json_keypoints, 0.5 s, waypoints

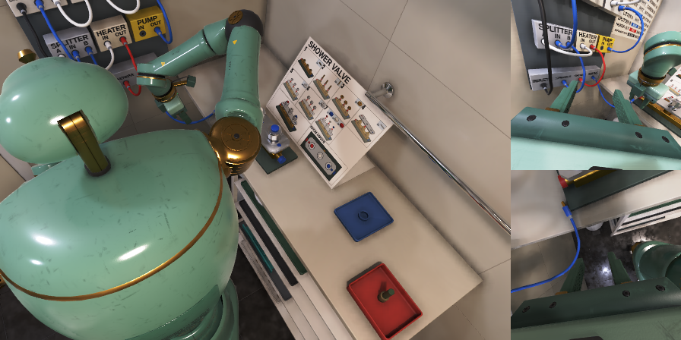R 445 -279 916, 0 -35 -94, -100 7 -2, 43. L 455 -25 1037, 75 -65 -12, -65 -76 0, 64. Base. Camera -300 -30 1762, 44 -33 -84, -53 -85 6
{"right": {"points": [445.0, -236.8, 1028.7, 475.8, -281.0, 917.0, 413.4, -276.7, 915.6]}, "left": {"points": [364.8, 52.5, 1051.7, 427.5, -57.1, 1036.9, 482.4, 6.5, 1036.7]}, "base": [0.0, 0.0, 0.000]}

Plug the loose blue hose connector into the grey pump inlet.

{"right": {"points": [470.5, -261.2, 975.4, 509.3, -328.3, 879.6, 453.2, -335.1, 878.3]}, "left": {"points": [365.2, 52.9, 1052.0, 428.0, -56.7, 1037.3, 482.8, 6.9, 1037.0]}, "base": [0.0, 0.0, 0.001]}
